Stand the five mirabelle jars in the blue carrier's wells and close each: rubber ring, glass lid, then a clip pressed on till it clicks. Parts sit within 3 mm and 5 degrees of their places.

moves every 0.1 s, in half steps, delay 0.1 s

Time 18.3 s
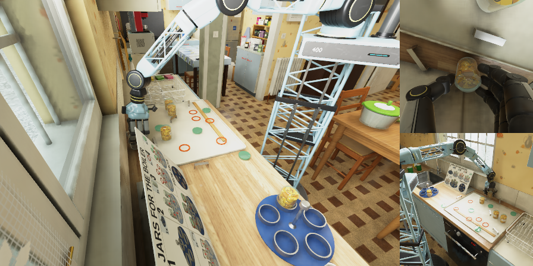C535 R426633428479597485559500419053t500465675i530531677m500540679r470532677e530492445

R500468500i500496500m500483497
R500460500r500497500
R500466500t500512497i500497500m500482497
Re502490495
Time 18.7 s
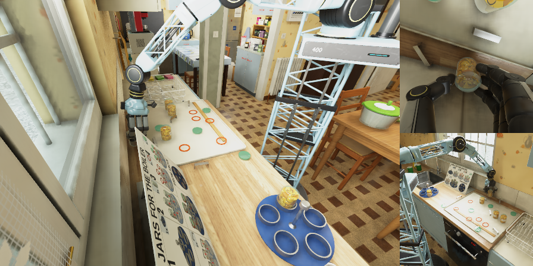C535 R426627428479597485559500419052t500465675i530528677m500540679r470528676e530487445

Rt500511498i500498500m500484497r500499500
Ri500499500m500487498
R504494500t500509498i500500499r500501500
R522482496m500488498
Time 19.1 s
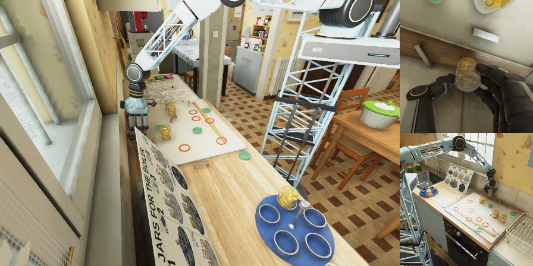C535 R426626428479597485559500419052t500465675i530528677m500540679r470528677e530486444

R543468489t500507499i500501500
R575462477m500486497
R601462465500502500500t500508498m500485497e530396475
R615464454499504498500t500508498i500499500e537398465
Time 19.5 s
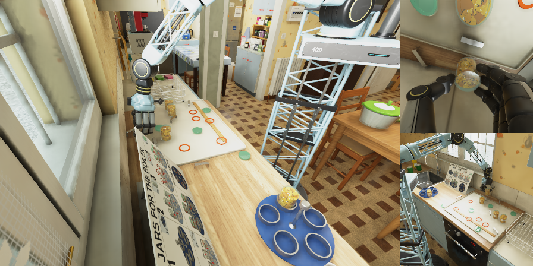C535 R437621424478596485558500419053t500464676i530529677m500540679r470529677e533473443

R619466448m500486497e541408464
R619470448501504497500
R618472446501504497500
R617474444501504497500
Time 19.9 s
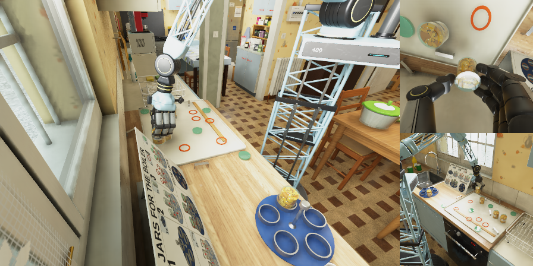C535 R462614413478596485556500417053t500464676i530529677m500540679r470529677e541453436

R615476443499506498500
R616476440499506498500
R614476441501506497500
R615478439501506497500
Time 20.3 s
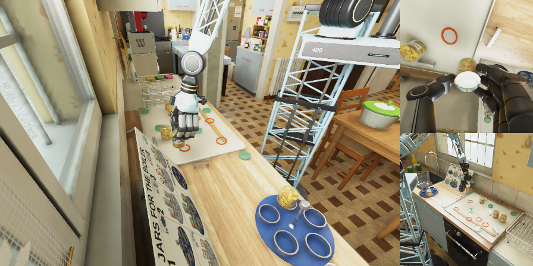C535 R487609400477596486552500415053t500464676i530529677m500540679r470529677e550439429

R615480439499506498500
R615480439499506498500
R613482439501506497500
R614482437501506497500
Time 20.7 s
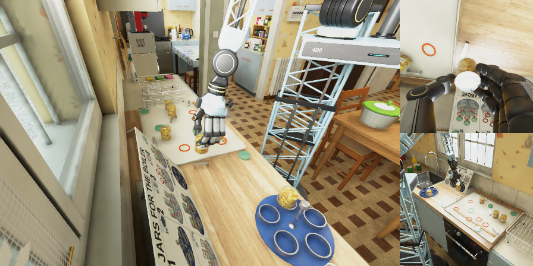C535 R511605387477596486548499412053t500464676i530529677m500540679r470529677e561430418

R614484437499506498500
R612484438499506498500e566476443
R612486438499506498500e573480438
R611488434500506500500e582484434
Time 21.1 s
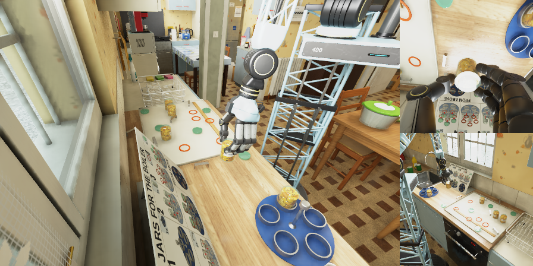C535 R535602373478597487544498410053t500464676i530529677m500540679r470529677e575424406

R613492435502506499500e589488430
R610492437502506499500e590490437
R608494437500504500500e581494447
R607498436499504498500e566498457
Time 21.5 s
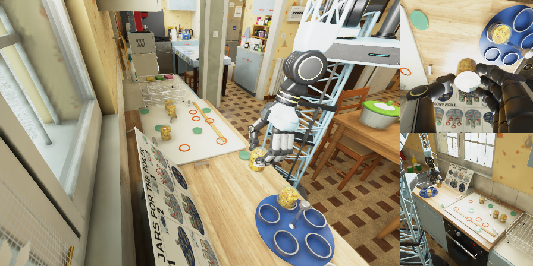C535 R559600358477597488540498408053t500464676i530529677m500540679r470529677e592421392

R609502435499504498500e554502464
R608508433500504500500e556510459
R610514432500504500500e562518454
R607526431499504498500e558530449
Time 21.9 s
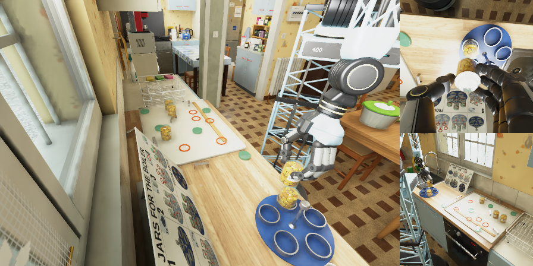C535 R582601343477597489537498407053t500464676i530529677m500540679r470529677e605422383

R598544435e547544445
R572562447500502500500e531562442
R544576467e514572445
R521568484
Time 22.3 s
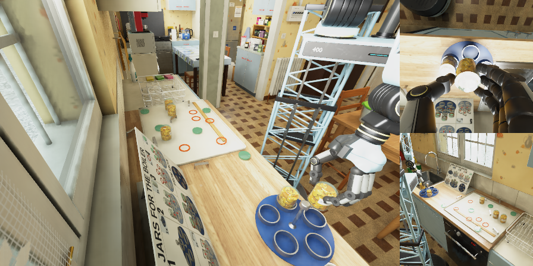C535 R600613331477597490534498406053t500464676i530529677m500540679r470529677e615431371

R507550492
R499526498
R499512503497500499500
hold
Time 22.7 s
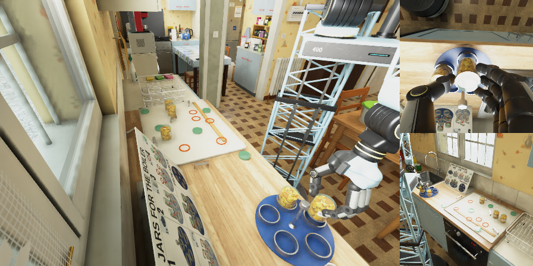C535 R602622329477597490534498406053t500464676i530529677m500540679r470529677e615442364

hold
Rt500507498
hold
hold
R500506500t500509498
